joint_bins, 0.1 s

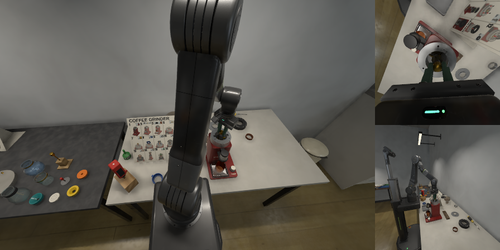R joints 27 25 106 0 49 -157, 366 -231 267, 0 0 -100, 77 64 0, 21. Torso joints 535. Base. Camera -89 -8 816, 69 -6 -73, -8 -100 0

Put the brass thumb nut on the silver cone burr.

128 128 128 128 127 128 42 128 128 128 128
